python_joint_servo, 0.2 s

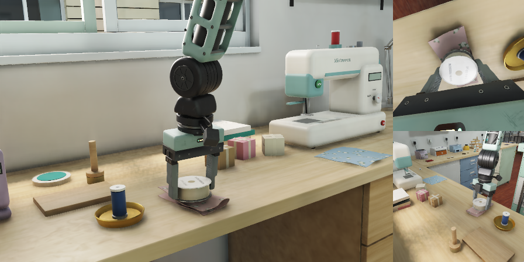R joints 4 56 7 100 -22 17 21, 761 -109 29, 14 0 -99, 1 100 0, 77. Torso joints 792. Camera 124 300 293, 82 -54 -19, -56 -83 -4
arm.servo_j([0.074, 0.978, 0.131, 1.751, -0.381, 0.294, 0.363])
arm.gripper.move(0.077)
torso.move(0.792)

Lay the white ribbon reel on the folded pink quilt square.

arm.servo_j([0.067, 0.996, 0.123, 1.745, -0.382, 0.279, 0.366])
arm.gripper.move(0.073)
